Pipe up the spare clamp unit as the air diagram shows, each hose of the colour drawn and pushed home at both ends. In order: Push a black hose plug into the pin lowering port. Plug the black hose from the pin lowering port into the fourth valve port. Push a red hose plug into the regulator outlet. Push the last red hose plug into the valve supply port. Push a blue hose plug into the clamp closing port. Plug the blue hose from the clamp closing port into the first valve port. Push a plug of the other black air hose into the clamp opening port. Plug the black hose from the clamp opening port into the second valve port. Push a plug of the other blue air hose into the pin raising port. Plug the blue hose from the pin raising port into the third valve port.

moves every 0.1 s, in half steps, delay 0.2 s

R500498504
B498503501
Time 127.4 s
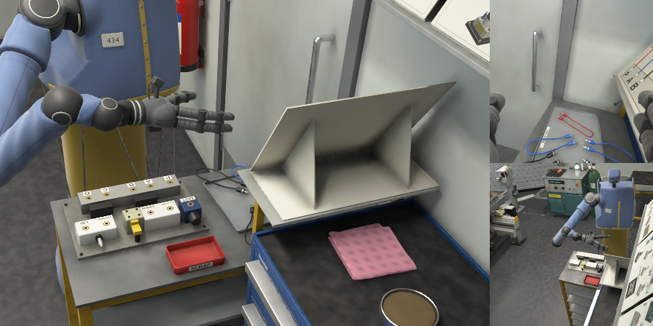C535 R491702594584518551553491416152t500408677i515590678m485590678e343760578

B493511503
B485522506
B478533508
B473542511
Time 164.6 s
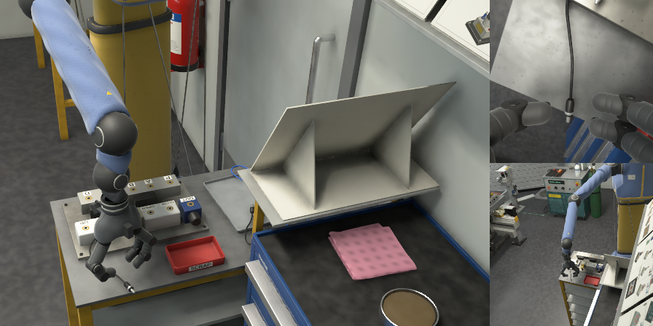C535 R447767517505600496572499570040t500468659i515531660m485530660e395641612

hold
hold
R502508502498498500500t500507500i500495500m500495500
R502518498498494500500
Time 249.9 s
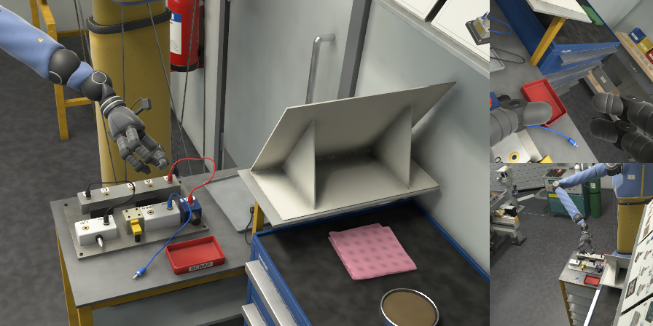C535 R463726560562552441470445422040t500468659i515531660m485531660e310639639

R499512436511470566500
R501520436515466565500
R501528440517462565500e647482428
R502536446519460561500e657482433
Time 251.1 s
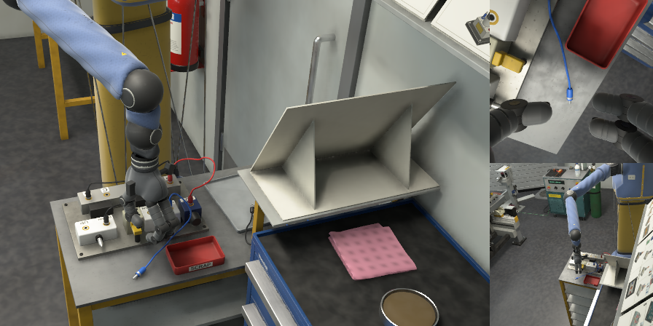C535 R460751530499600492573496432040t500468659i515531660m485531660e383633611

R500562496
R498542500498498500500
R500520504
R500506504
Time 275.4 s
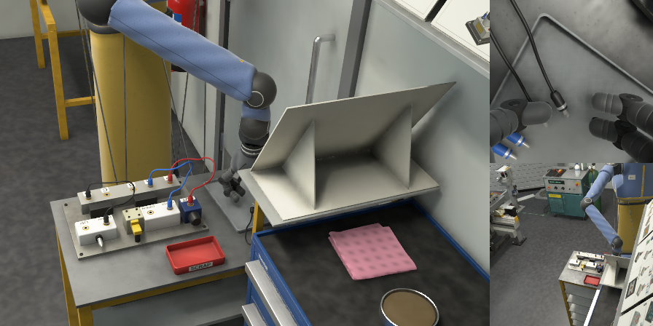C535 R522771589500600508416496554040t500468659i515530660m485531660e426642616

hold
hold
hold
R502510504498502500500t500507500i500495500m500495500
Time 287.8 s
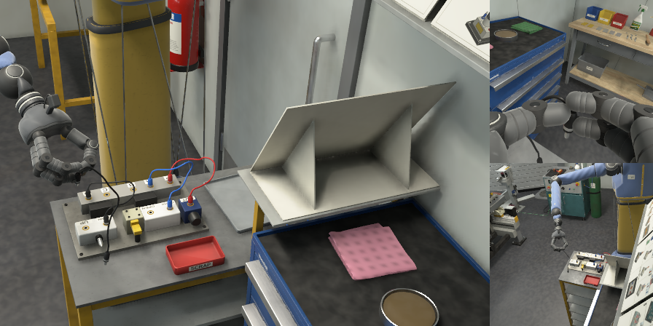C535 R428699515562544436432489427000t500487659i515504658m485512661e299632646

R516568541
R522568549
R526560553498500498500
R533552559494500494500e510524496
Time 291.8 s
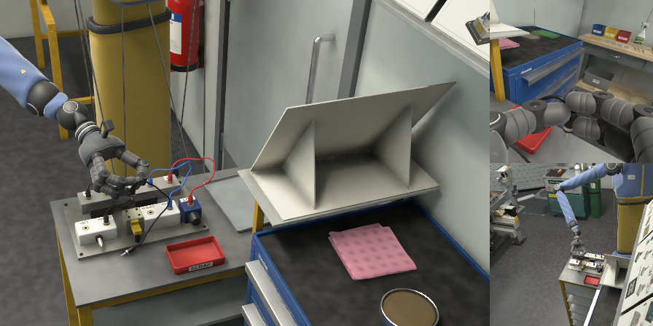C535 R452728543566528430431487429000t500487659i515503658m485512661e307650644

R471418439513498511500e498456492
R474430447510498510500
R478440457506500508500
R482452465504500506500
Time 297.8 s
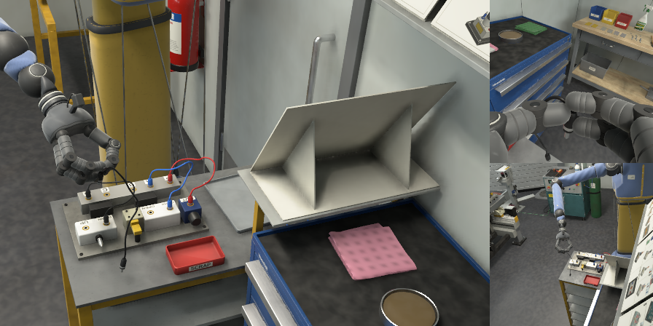C535 R440699517562545436433489427000t500487659i515503658m485512661e305635642

hold
hold
hold
hold
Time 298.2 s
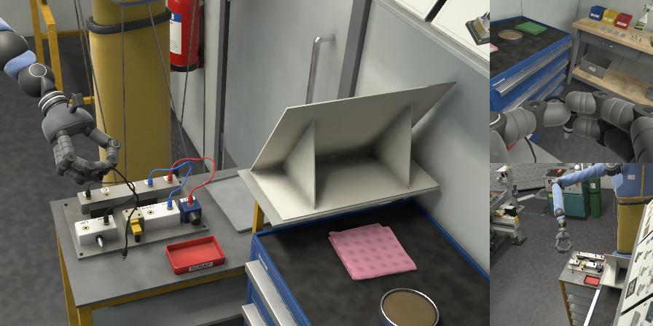C535 R440699517562545436433489427000t500487659i515503658m485512661e305635642

hold
hold
hold
hold
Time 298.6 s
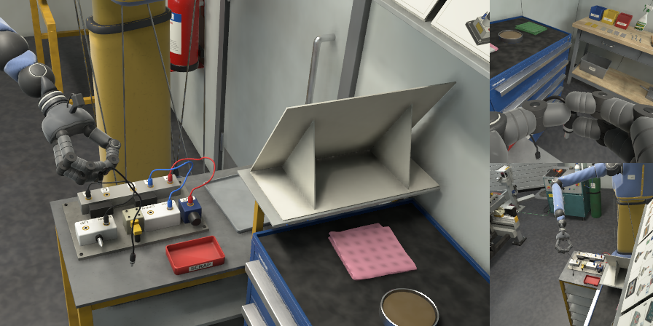C535 R440699517562545436433489427000t500487659i515503658m485512661e305635642

hold
hold
hold
hold
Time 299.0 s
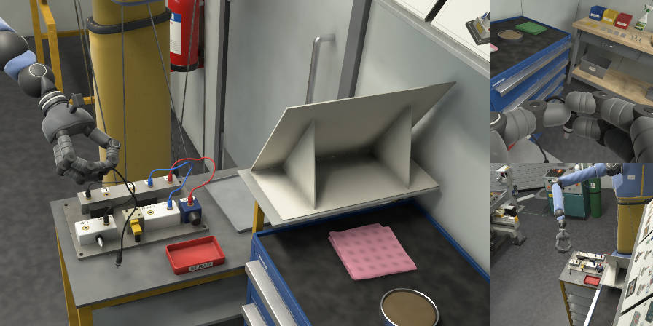C535 R440699517562545436433489427000t500487659i515503658m485512661e305635642

hold
hold
hold
hold
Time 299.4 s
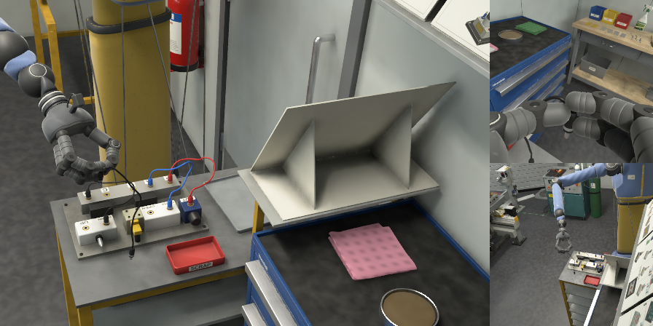C535 R440699517562545436433489427000t500487659i515503658m485512661e305635642

hold
hold
hold
hold
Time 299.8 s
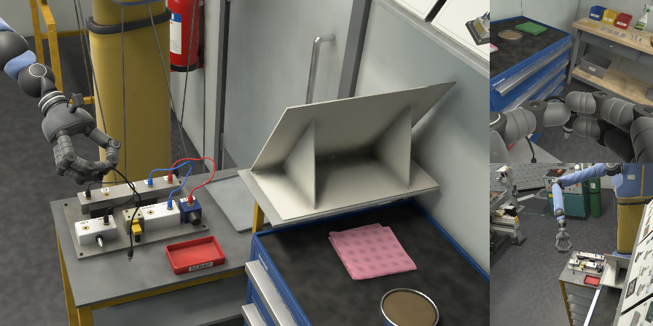C535 R440699517562545436433489427000t500487659i515503658m485512661e305635642

hold
hold
hold
hold
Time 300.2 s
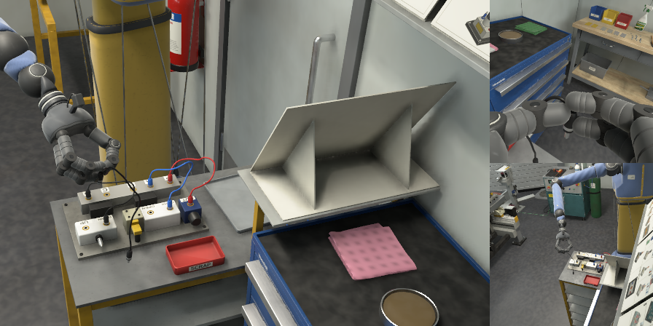C535 R440699517562545436433489427000t500487659i515503658m485512661e305635642

hold
hold
hold
hold
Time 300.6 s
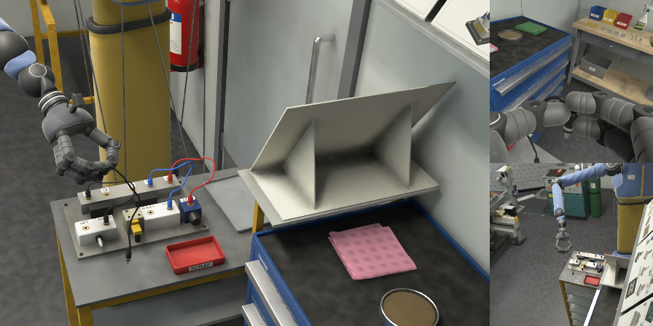C535 R440699517562545436433489427000t500487659i515503658m485512661e305635642

hold
hold
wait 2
R500518502
R502542500
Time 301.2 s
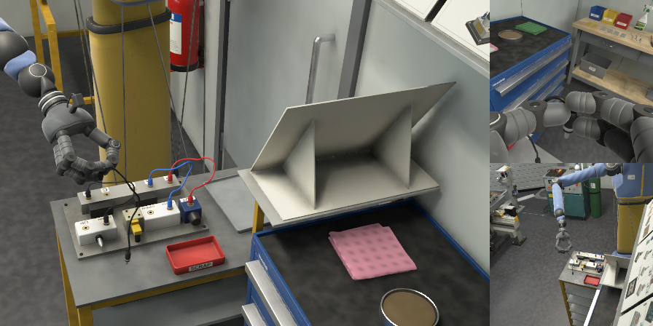C535 R440699517562545436433489427000t500487659i515503658m485512661e305635642

R504558508
R507558518
R509554530
R512548538e506512498
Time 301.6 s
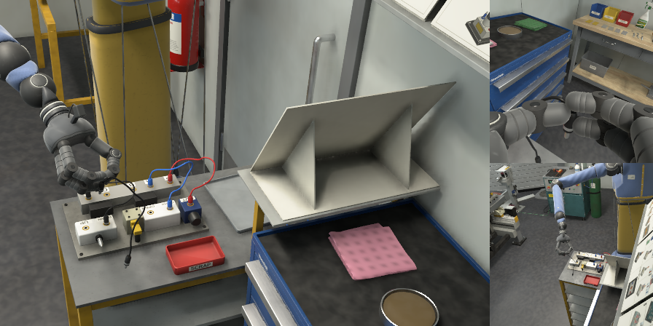C535 R440707517562545436433489427000t500487659i515503658m485512661e306638642

R514546543498500498500
R514544543496500496500
R514548545494500494500
R516548545490500490500
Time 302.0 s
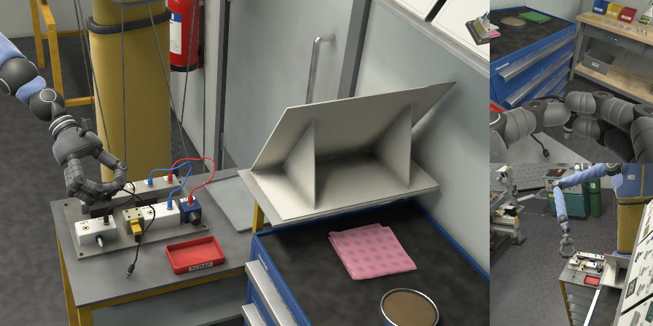C535 R443718523562545436433489427000t500487659i515503658m485512661e307640642

R516548545487502489500
R516544547487502489500
R516542551487502489500
R516538551487500489500
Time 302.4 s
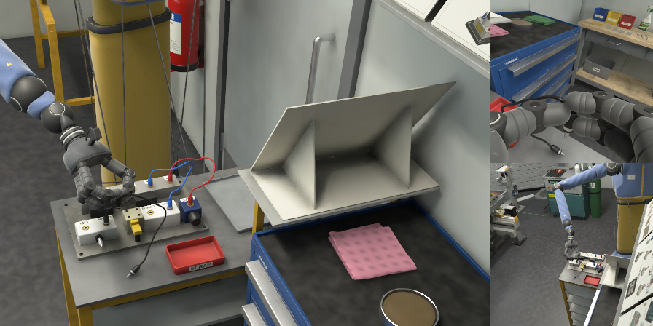C535 R446729532564537433432488428000t500487659i515503658m485512661e307646643

R520538555487500487500
R520534553485502487500
R520532557485502489500e522552503
R520528557487502489500e522548503
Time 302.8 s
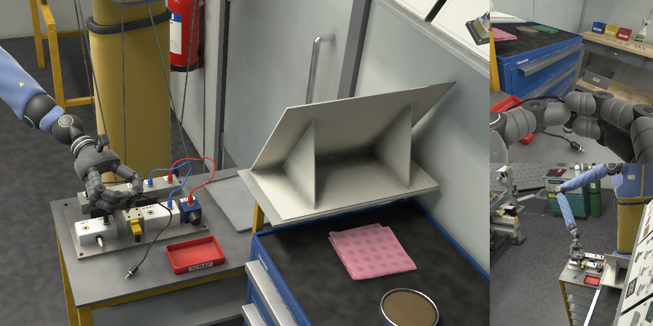C535 R449736541566528431431487429000t500487659i515503658m485512661e309655644

R521522559492502490500
R523524561494500494500
R520526557
R520532553498500498500
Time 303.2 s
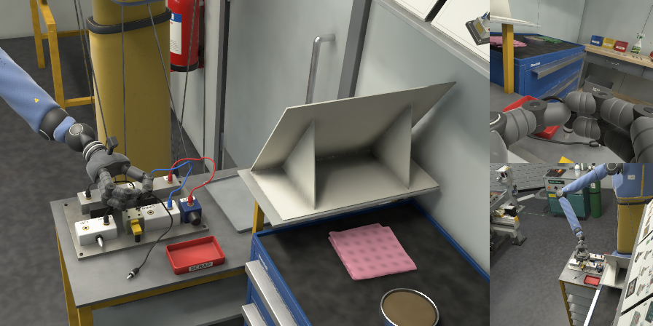C535 R454744554567516428429487431000t500487659i515503658m485512661e313664645

R516530543
R513526533
R507516518
hold
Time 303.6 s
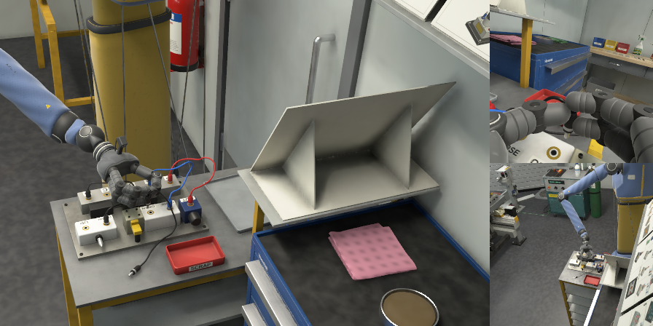C535 R458750563568514428429487431000t500487659i515503658m485512661e315671647

hold
hold
hold
hold
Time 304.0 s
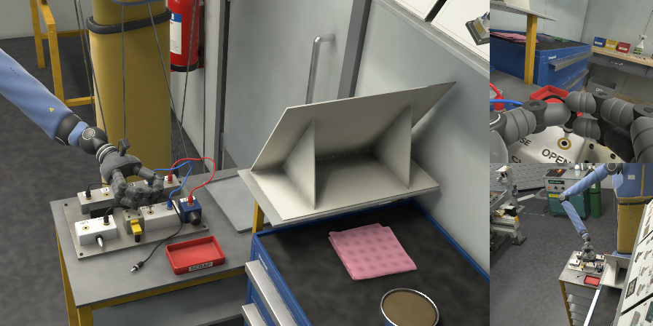C535 R459753566568514428429487431000t500487659i515503658m485512661e316674647

hold
R500496504
R500498504
R498502508
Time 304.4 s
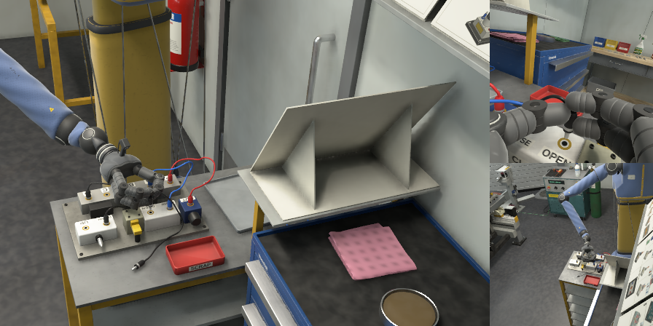C535 R459753566568514428429487431000t500487659i515503658m485512661e316674647

R498506508
R498506506
R502506502
R504506500
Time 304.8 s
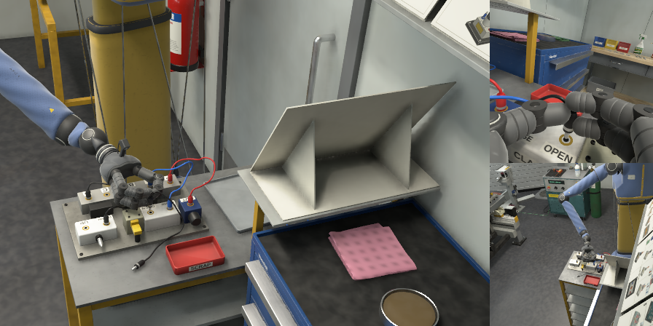C535 R458754567568514428429487431000t500487659i515503658m485512661e316674647

R502506500
R500508502e510504496
R498508504
R498514506
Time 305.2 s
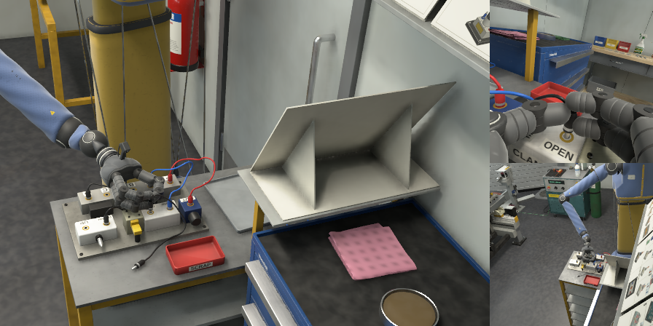C535 R459756566568514428429487431000t500487659i515503658m485512661e317675648

R498520504
R498518504
R498518506
R500518504
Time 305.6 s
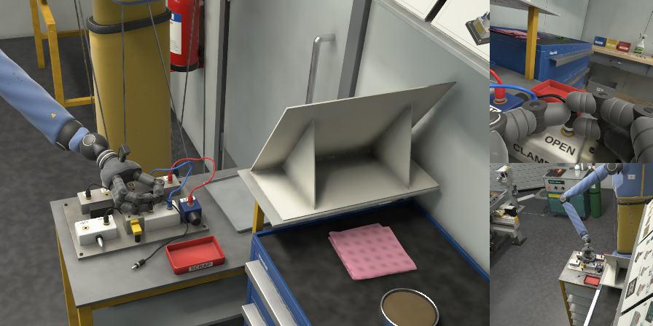C535 R459758566568513428429487431000t500487659i515503658m485513661e318676647

R502512502t500518488i500491494m500481490
R500502502
R500496502
hold
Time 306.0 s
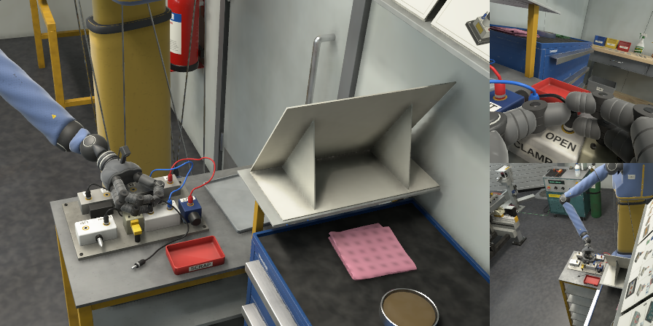C535 R459759566568514428429487431000t500488659i515503658m485513661e319677647

hold
R500496504
hold
Rt500517488i500492495m500482491
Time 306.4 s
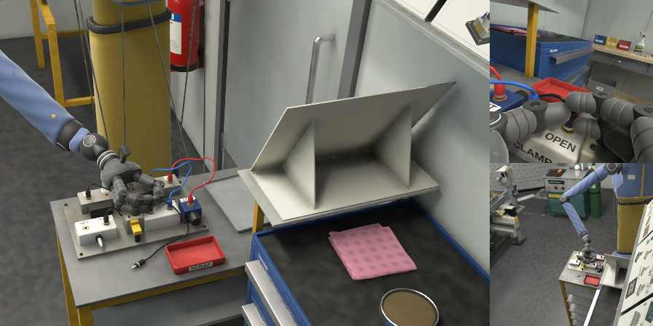C535 R459759566568515428429487431000t500488659i515503658m485512661e318677647

Rt500508493i500500498m500490494
Rt500496498i500513501m500503497
Rt500488499i500519502m500510499
Rt500487500i500519503m500512499
Ri500511502m500512501
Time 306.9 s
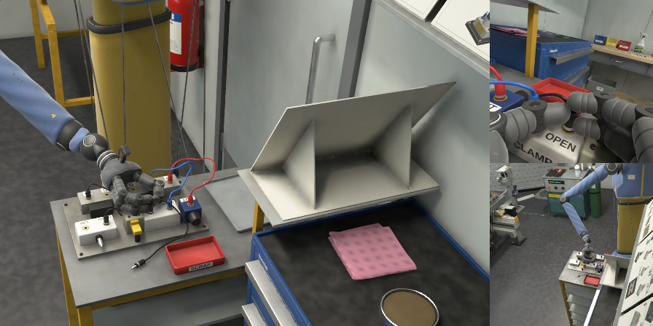C535 R459759566568514428429487431000t500487659i515506658m485513661e318677647

Rt500497500m500509500
hold
hold
hold
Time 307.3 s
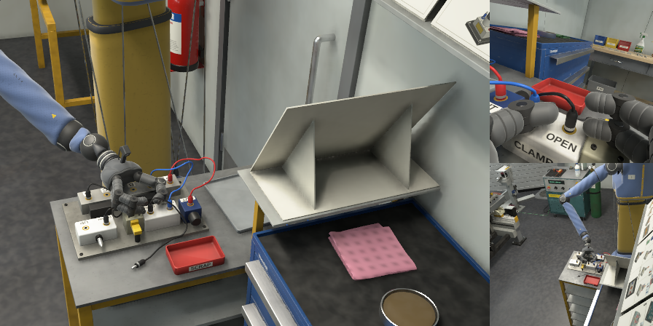C535 R459759567568514428429487431027t500475659i515524660m485525660e318677647

Rm500500501
hold
R496496506m500499501
R492494510m500498500
R489488515t500493500i500507500m500505500
R485478521m500506500
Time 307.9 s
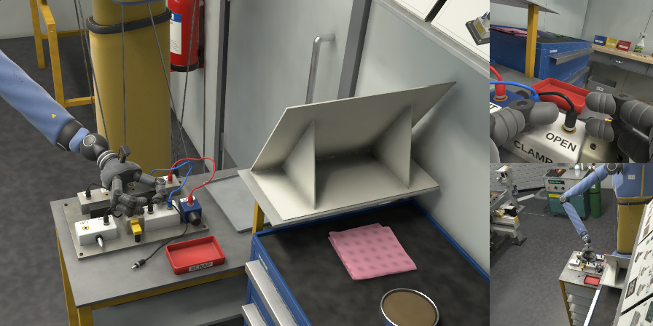C535 R458759567568514428429487431027t500475658i515524660m485527660e318677648

R481464523m500505500
R483450521m500501500
R489440515498500502500
R496442506494498510500e478452493
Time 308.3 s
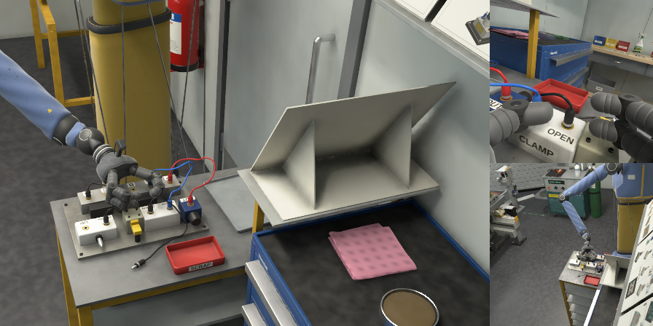C535 R455755570568514428429487431039t500469658i515530660m485531660e314673649

R500440498491496522500
R504432492488492539500
R506424490484486551500
R505428486485482563500
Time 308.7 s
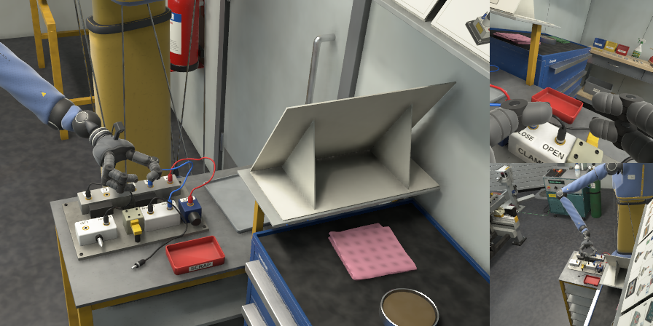C535 R453744571567517428431479431040t500468658i515531660m485531660e309663648

R505440482485478569500
R507454474487476569500
R509466466491472566500
R508478460493470564500
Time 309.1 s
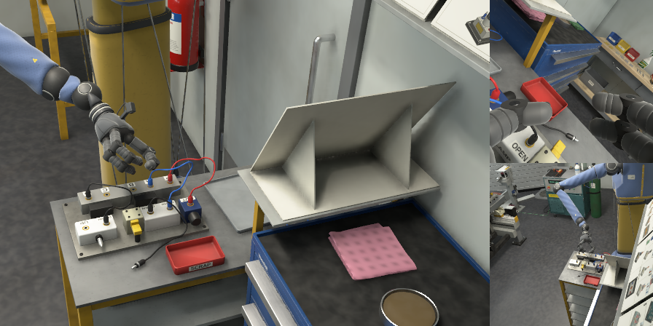C535 R454731568563537432455446429040t500468658i515531660m485531660e303647646

R508488454495466566500e540478462
R510498454497462566500e560488451
R510506452499460564500e576492445
R510516454503456564500e591502440
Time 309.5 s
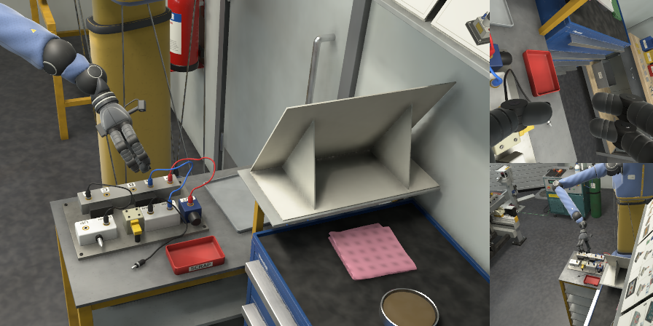C535 R456727559554560441501429429040t500468658i515531660m485531660e307641641

R512522453507454562500e605506437
R512534455514460557500e627504432
R512542455524468553500
R514548463530480545500e659500435
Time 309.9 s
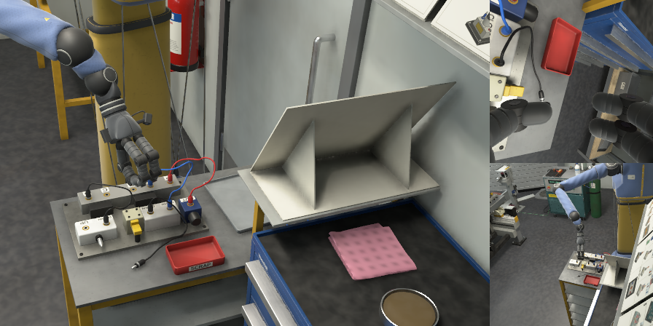C535 R456731549539581456552441438040t500468658i515531660m485531660e324640630

R513554471530490539500e658492445
R509558474530496535500e666492453
R507564478527500531500
R507582482525502527500
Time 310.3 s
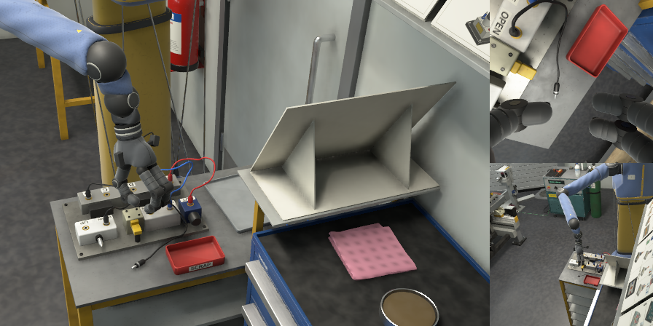C535 R458740542520595475575469442040t500468658i515531660m485531660e353639617

R505592488519502521500
R504586492
R502570496
R498546500498502502500
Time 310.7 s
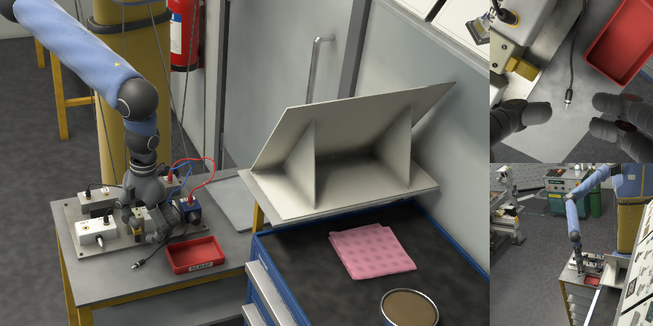C535 R458758536499600496580499440040t500468658i515531660m485531660e383643613

R500524504
R502510504
hold
hold
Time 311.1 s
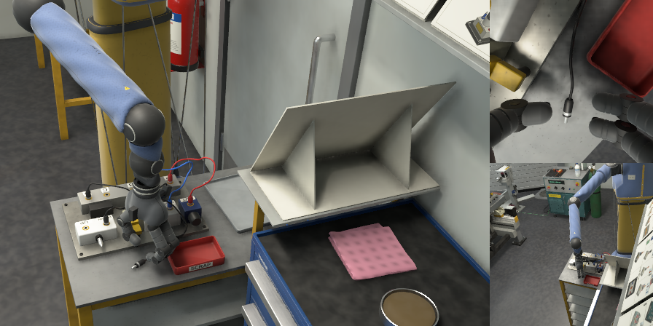C535 R458769535497600497579501439040t500468658i515531660m485531660e390649613

hold
R498508504t500506501i500495500m500495500
R498518504498502500500
R498524504t500505500i500495500m500495500
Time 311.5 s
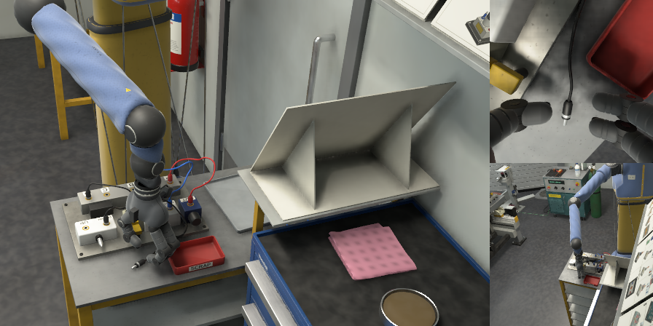C535 R459769535497600497579501439040t500468658i515531660m485531660e391649614

R498524504t500503500i500495500m500495500
R498524504i500495500m500495500
R500518504t500502500
R502508504t500499499i500499499m500499499
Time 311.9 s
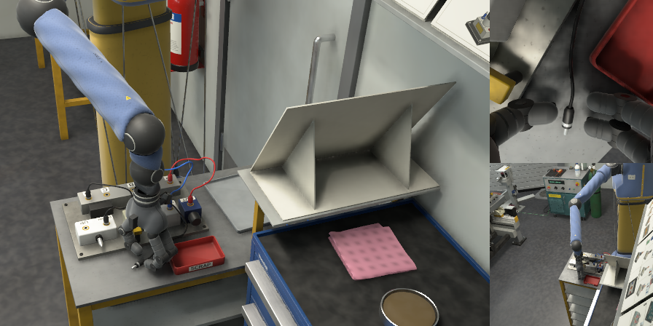C535 R458775535496600496579501438027t500474659i515524660m485524660e392652614

Rt500502498i500497499m500497499
R500496504t500505497i500495498m500495498
Rt500508496i500493497m500493497
Rt500510496i500491497m500491497
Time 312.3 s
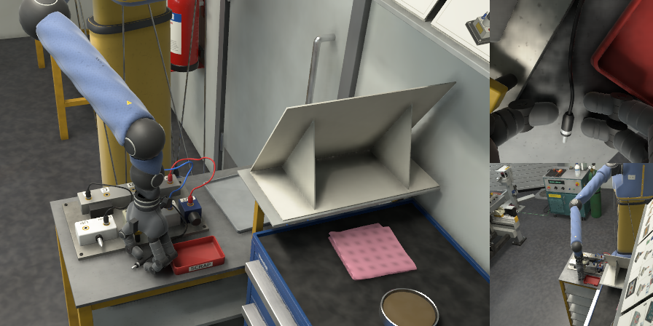C535 R458778535497600496579500438022t500476658i515521660m485521660e393653615

Rt500502503i500497502m500497502
Rt500500504i500498503m500498503
Rt500494503i500498502m500504502
Rt500496501i500496501
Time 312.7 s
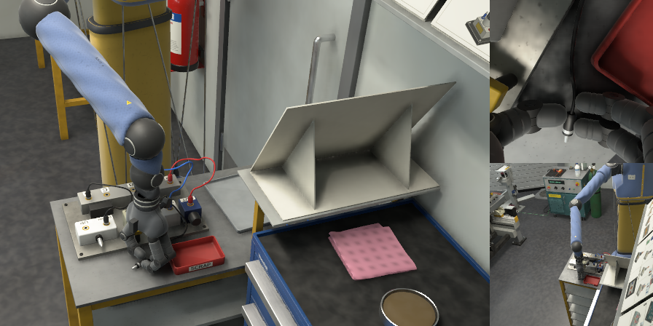C535 R458778535497600496579500438008t500483657i515514659m485514659e392653615

Ri500495500m500503500
Ri500495500
Ri500495500
Ri500495500
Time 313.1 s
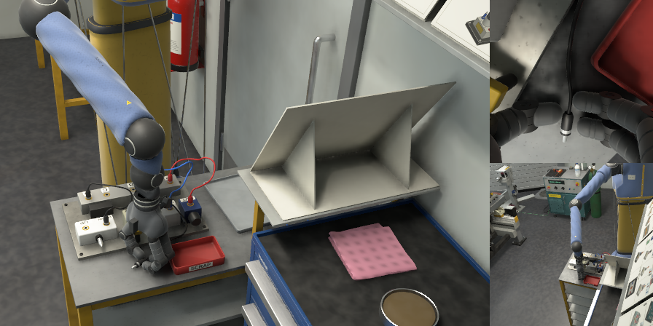C535 R458778535497600496579500438012t500479659i515511660m485517660e392653615

Ri500495500
Rt500506498i500498498m500497499
Rt500511495i500496496m500493497
Rt500514493i500493494m500490495
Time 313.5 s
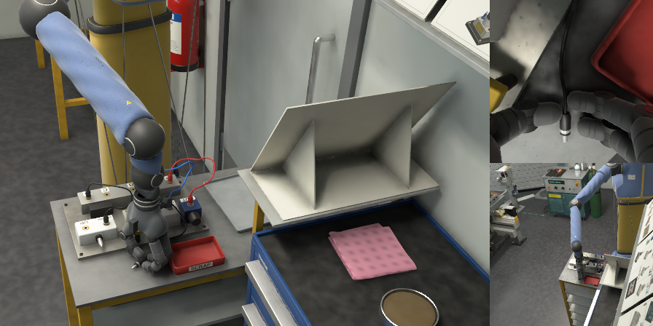C535 R458778535497600496579500438009t500479659i515504660m485517660e392653615

Rt500509496i500494497m500492497
Rt500508497
Ri500494497
Rt500509496i500493497m500492497
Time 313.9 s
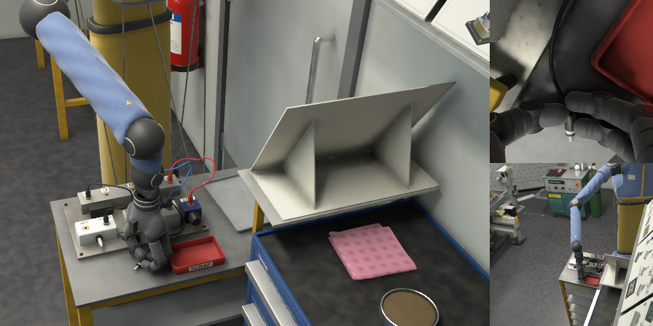C535 R458778535497600496579500438000t500485657i515503658m485513659e392653615

Rt500509495
Rt500510495i500492496m500491496
Ri500492496
Rt500511494m500490496
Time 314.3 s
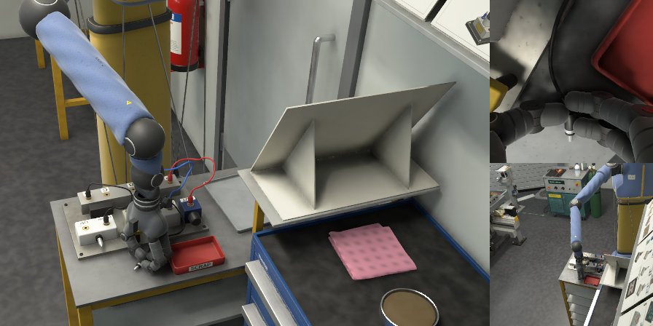C535 R458778535497600496579500438000t500486658i515502659m485513659e392653615

Ri500491496
Rt500512493i500491495
R500488504
R500474504m500490495
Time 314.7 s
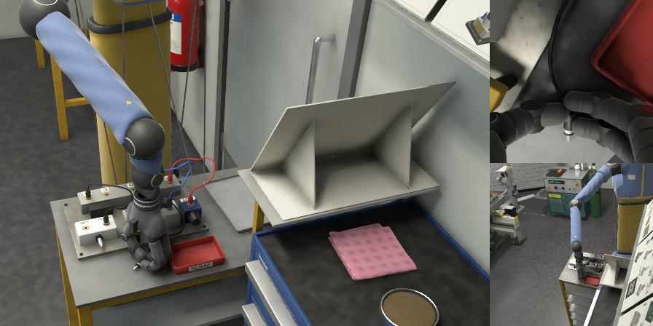C535 R458777535497600496579500438000t500486658i515502659m485512660e392653615

R500462504e504482496
R500456504
R500464504
hold
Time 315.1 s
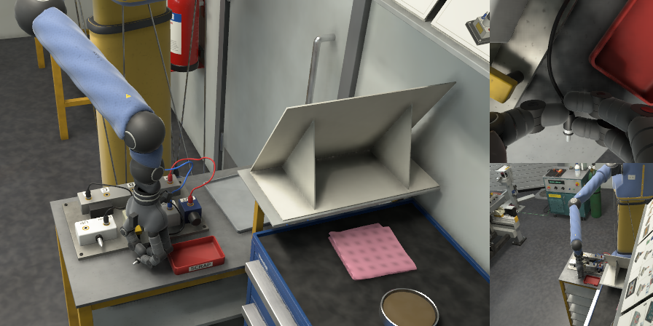C535 R458772535497600496579500438000t500486659i515502659m485512660e391651614

hold
R500496502
hold
hold
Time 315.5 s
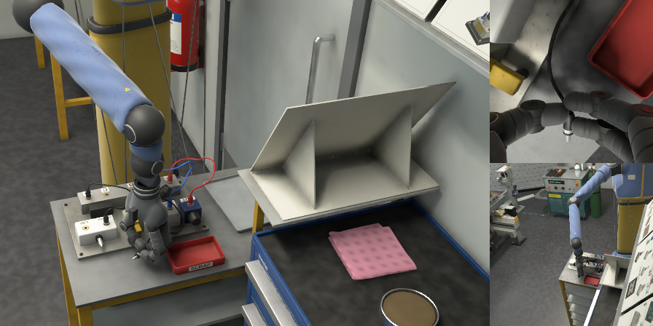C535 R458770536497600496579500438000t500486659i515502659m485512660e390649614

hold
R500496506
R500496506
hold
hold
